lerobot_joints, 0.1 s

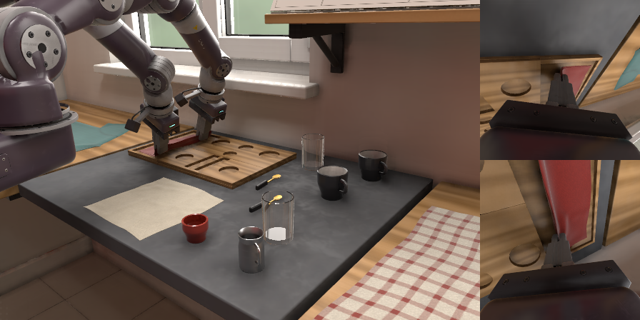R joints 2 64 9 62 36 40 -13, 622 -125 831, 18 37 -91, 23 89 40, 2. L joints -45 49 34 54 -38 49 55, 482 -87 832, 33 33 -89, 23 88 41, 2. Torso joints 699. Base. Camera -333 -745 1161, 83 44 -34, 45 -89 -4
{"right_j1.pos": 1.9, "right_j2.pos": 64.0, "right_j3.pos": 9.0, "right_j4.pos": 62.4, "right_j5.pos": 35.9, "right_j6.pos": 39.6, "right_j7.pos": -13.5, "right_grip.pos": 2, "left_j1.pos": -45.1, "left_j2.pos": 49.5, "left_j3.pos": 33.9, "left_j4.pos": 54.4, "left_j5.pos": -38.1, "left_j6.pos": 48.8, "left_j7.pos": 54.9, "left_grip.pos": 2, "t1.pos": 698.6, "forward.pos": 0.0, "left.pos": 0.0, "turn_left.pos": 0.0}

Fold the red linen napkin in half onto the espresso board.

{"right_j1.pos": 1.9, "right_j2.pos": 64.0, "right_j3.pos": 8.9, "right_j4.pos": 62.3, "right_j5.pos": 35.8, "right_j6.pos": 39.8, "right_j7.pos": -13.3, "right_grip.pos": 17, "left_j1.pos": -45.3, "left_j2.pos": 49.3, "left_j3.pos": 34.2, "left_j4.pos": 54.5, "left_j5.pos": -38.6, "left_j6.pos": 48.5, "left_j7.pos": 55.7, "left_grip.pos": 17, "t1.pos": 698.6, "forward.pos": 0.0, "left.pos": 0.0, "turn_left.pos": 0.0}
